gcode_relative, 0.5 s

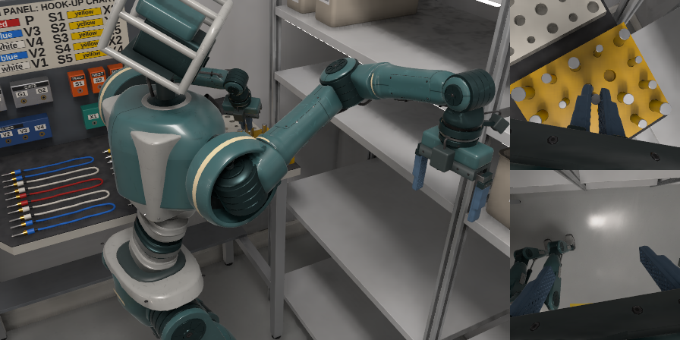R 317 -490 365, 0 0 -100, 0 -100 0, 110. L 463 337 115, 34 26 -90, 61 -79 0, 11. Base. Camera -423 -935 936, 49 68 -54, 81 -59 -1

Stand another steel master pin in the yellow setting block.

T2 G91 G1 X-5.4 Y-31.5 Z-35.4 A0.0 B0.0 C0.0 S0.0
